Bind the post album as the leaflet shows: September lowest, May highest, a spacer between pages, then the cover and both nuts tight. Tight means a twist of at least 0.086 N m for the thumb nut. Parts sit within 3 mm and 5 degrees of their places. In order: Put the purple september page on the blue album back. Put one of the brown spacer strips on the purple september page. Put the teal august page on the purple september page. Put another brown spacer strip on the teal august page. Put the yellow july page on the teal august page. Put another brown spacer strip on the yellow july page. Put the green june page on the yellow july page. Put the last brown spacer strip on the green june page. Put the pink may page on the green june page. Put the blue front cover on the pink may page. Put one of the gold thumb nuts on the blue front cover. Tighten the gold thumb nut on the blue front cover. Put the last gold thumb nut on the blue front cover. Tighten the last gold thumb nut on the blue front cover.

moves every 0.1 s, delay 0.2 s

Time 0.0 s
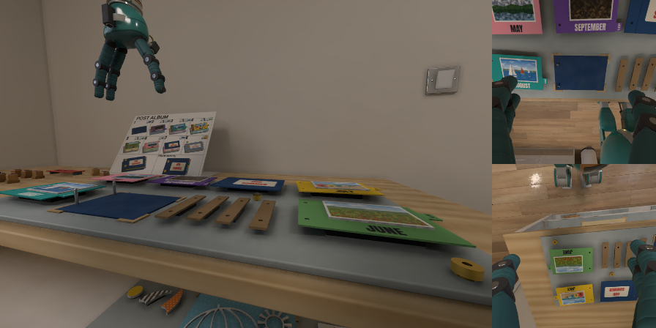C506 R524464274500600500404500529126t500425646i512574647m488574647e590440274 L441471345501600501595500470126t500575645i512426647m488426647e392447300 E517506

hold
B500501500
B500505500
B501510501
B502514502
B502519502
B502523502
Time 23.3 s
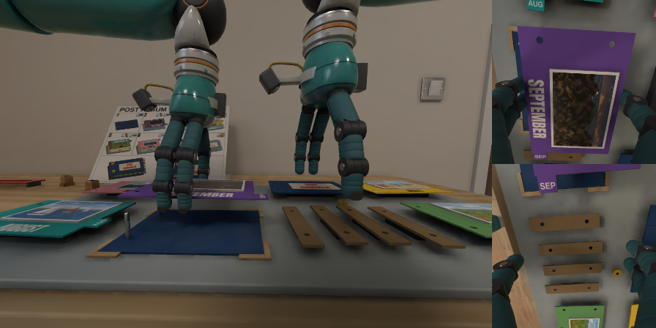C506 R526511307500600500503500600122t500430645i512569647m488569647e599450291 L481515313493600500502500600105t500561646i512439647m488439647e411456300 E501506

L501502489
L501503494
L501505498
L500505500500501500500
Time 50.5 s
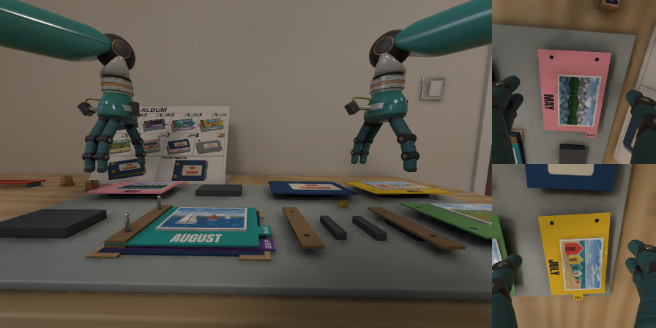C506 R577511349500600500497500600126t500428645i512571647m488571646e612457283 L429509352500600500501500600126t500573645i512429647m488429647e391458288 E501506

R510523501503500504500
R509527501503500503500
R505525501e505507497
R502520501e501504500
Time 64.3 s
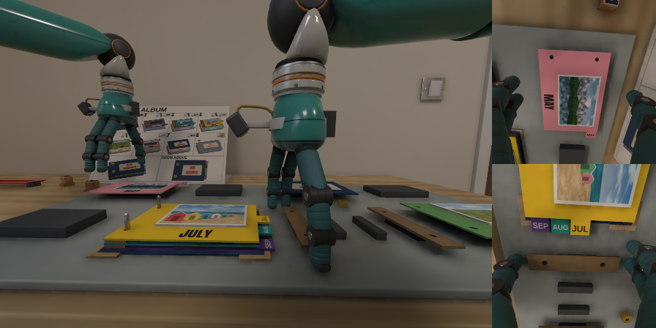C506 R516525304500600502491498600120t500431646i512568646m488567646e590458297 L429509352500600500501500600126t500573645i512429647m488429647e391458288 E501506

Rt500509500i500495500m500495500
Rt500496500m500498500
Rt500498501i500498500m500494501
Rt500502502i500495501m500491502
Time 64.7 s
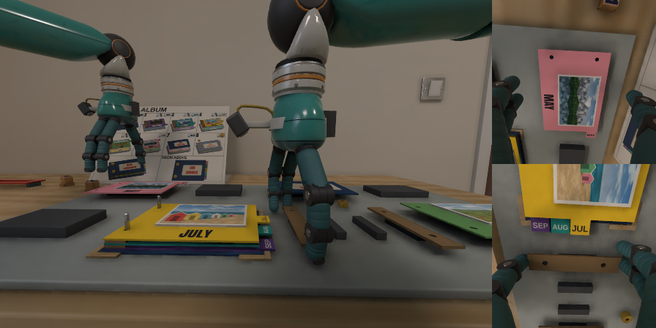C506 R516525304500600502491498600105t500438645i512558646m488562646e590458297 L429509352500600500501500600126t500573645i512429647m488429647e391458288 E501506

Rt500506502m500495501
Rt500509501i500494501m500493501
R500498500
R500488500m500492501
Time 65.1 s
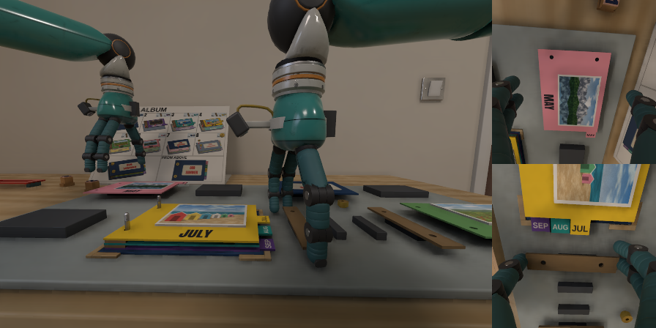C506 R516525304500600502491498600102t500437646i512552647m488560646e590458297 L429509352500600500501500600126t500573645i512429647m488429647e391458288 E501506

R497477500t500506501m500491501
R484472500m500490501
R469474501
R456483502e456488510
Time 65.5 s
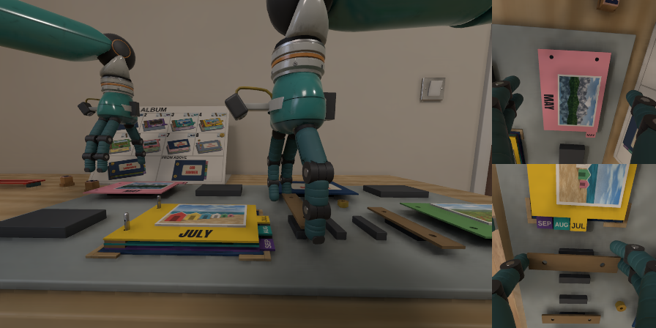C506 R513517304500600502491498600101t500437646i512550648m488560646e587454297 L429509352500600500501500600126t500573645i512429647m488429647e391458289 E501506

R448494503e448494511
R445500502e446499509
R446501503e446501505
R446500503e447501501
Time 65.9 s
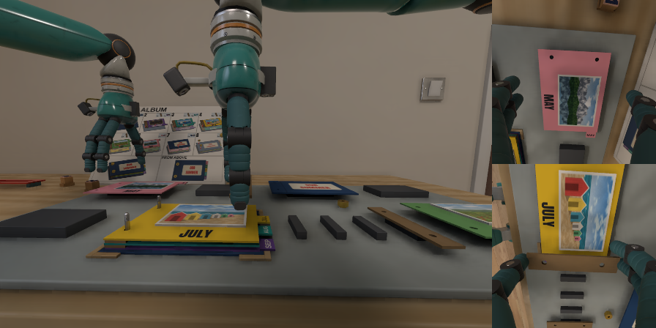C506 R489513305501600501491499600101t500437646i512550648m488560646e566451302 L429509352500600500501500600126t500573645i512429647m488429647e391458288 E501506

R448501502500499501500e449502498
R460505502
R474509502
R488507501
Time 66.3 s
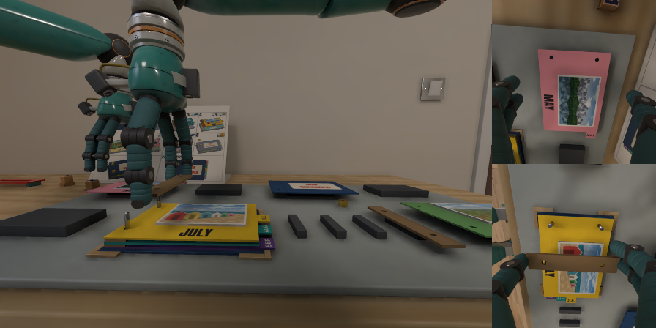C506 R471513306501600501490499600101t500437646i512550648m488560646e545452301 L429508352500600500501500600126t500573645i512429647m488429647e391458289 E501506

hold
hold
hold
hold
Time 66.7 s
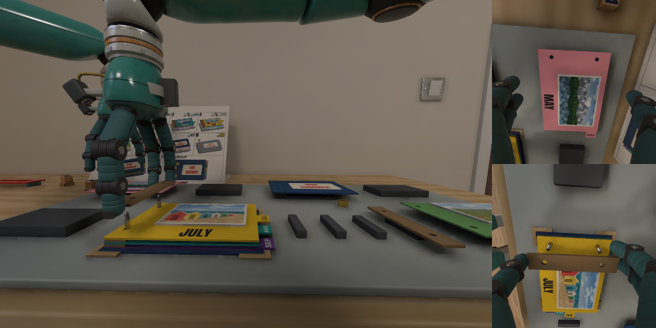C506 R468515306500600501490499600101t500437646i512550648m488560646e542453301 L429508352500600500501500600126t500573645i512429647m488429647e391458289 E501506

R498501501
R496503501
R495503501
R495503500
R497504500
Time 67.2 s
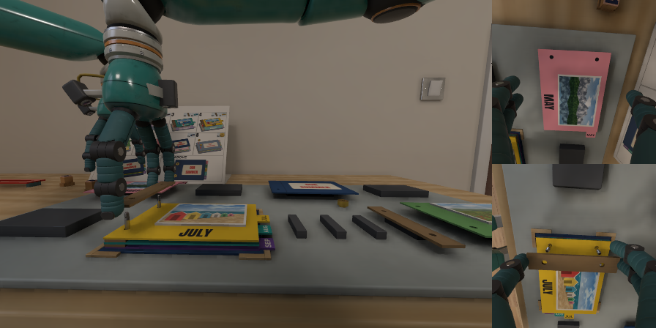C506 R466516307500600501491499600101t500437646i512550648m488560646e541454301 L429508352500600500501500600126t500573645i512429647m488429647e391458289 E501506

R499505500
R500505500
R500505500
R500505500
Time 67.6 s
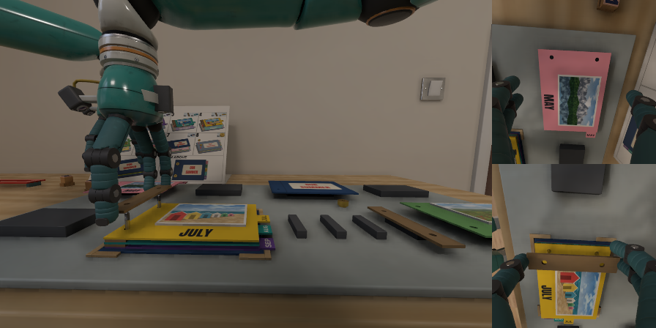C506 R466518307500600501490499600101t500437646i512550648m488560646e540455301 L429508352500600500501500600126t500573645i512429647m488429647e391458289 E501506

R500505500
R500505500
R500504500
hold
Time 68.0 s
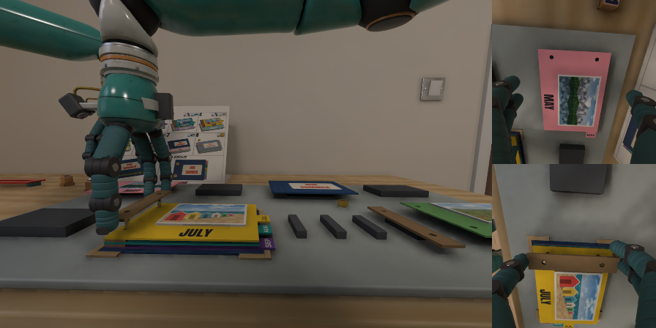C506 R466520307500600501490499600101t500437646i512550648m488560646e540456301 L429508352500600500501500600126t500573645i512429647m488429647e391458289 E501506

hold
hold
R500503500
R500505500
R500507500499500499500
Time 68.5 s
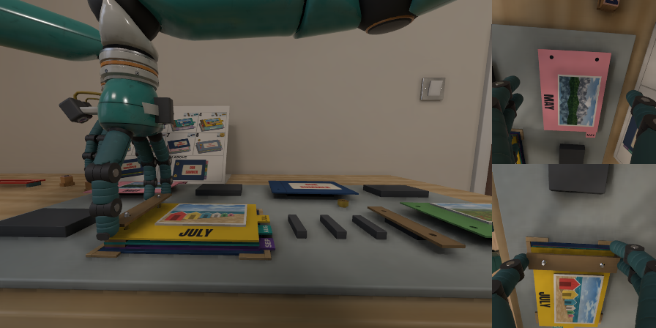C506 R466521307500600501490499600101t500437646i512550648m488560646e540457301 L429508352500600500501500600126t500573645i512429647m488429647e391458289 E501506

R500506501t500504501m500493501
R500505500499500500500t500501500m500498500
R500502500t500499500i500501500m500501500
R500499500t500498500i500503500m500502500
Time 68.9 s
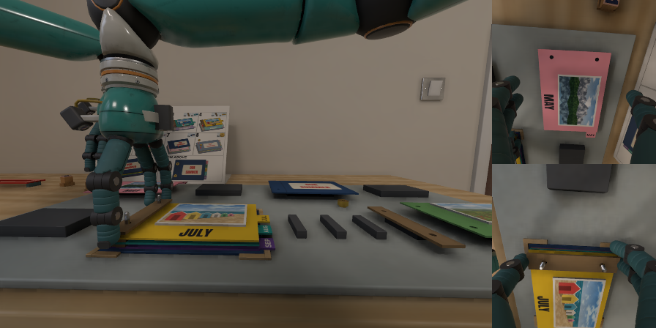C506 R466523307501600500490500600101t500437646i512550648m488560646e540459302 L429508352500600500501500600126t500573645i512429647m488429647e391458289 E501506

R500495500t500497500i500504500m500503500
R501484500t500496500i500505500m500504500
R505474500t500498500i500509500m500502501
R520472500500501500500t500495500i500515499m500509500e520481501
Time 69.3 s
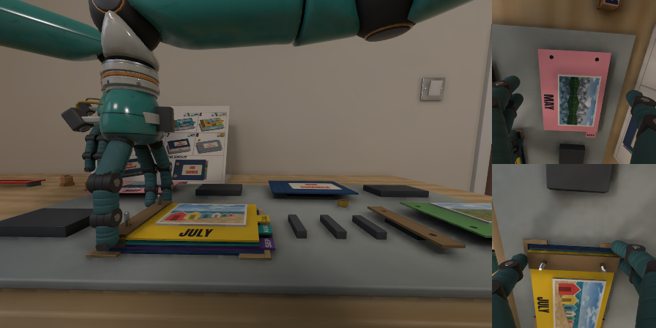C506 R466522307500600500490500600107t500434646i512553648m488562646e540457301 L429508352500600500501500600126t500573645i512429647m488429647e391458289 E501506

R536477500500502500500t500495500i500514499m500507500 Le500498501
R548487500
R552495500499502500500t500499500
R554501499499503499500i500502500
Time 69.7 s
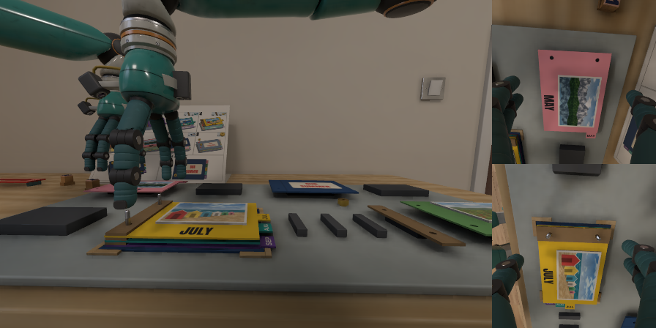C506 R476511307500600501492499600125t500428646i512568647m488571646e554450302 L429508352500600500501500600126t500573645i512429647m488429647e391457288 E501506

R553499500
R553499500500502500500
R553500500499502500500
R554500499499502499500e549498483
